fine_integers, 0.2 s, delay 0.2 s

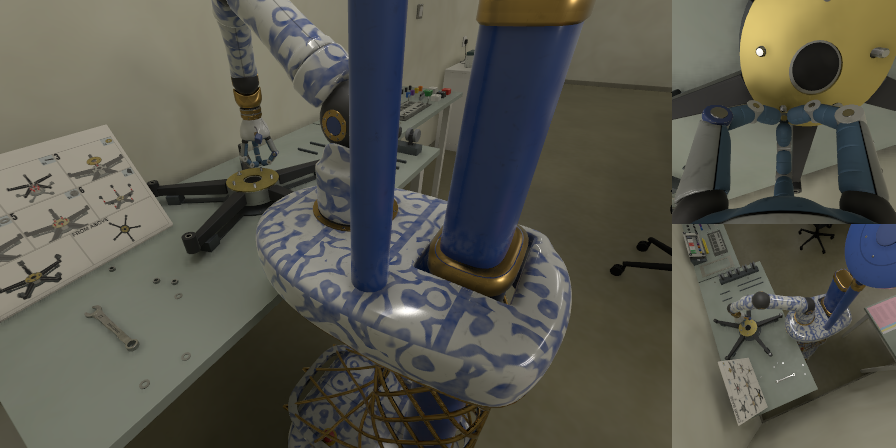R 533 -188 870, 0 0 -100, 91 42 0, 10, tips 0 -13 132, 12 6 132, -11 6 132. Base. Camera -230 452 1296, 49 -66 -56, -82 -58 -3
53258,-18811,86950,16856,26458,-10,1000,0,-1301,13207,1150,629,13207,-1122,631,13226,0,0,0

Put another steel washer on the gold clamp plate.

53180,-18904,86478,16854,26438,-21,0,0,-1054,12992,753,426,12943,-719,432,12958,-1,-15,0
